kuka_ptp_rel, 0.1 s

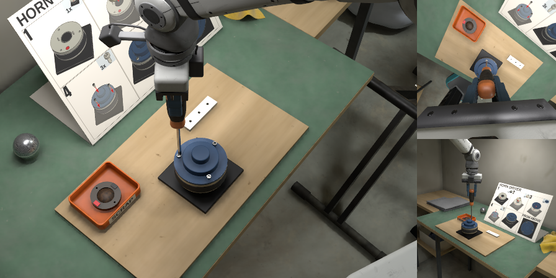R joints -32 29 99 0 53 149, 520 287 253, 0 -1 -100, 89 -45 0, 29. Torso joints 587. Camera 0 494 1014, 48 -24 -84, -45 -89 1

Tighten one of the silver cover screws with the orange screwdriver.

PTP_REL {A1 -0.11, A2 -0.12, A3 0.16, A4 -0.30, A5 -0.10, A6 -11.74}
GRIP(0.0)
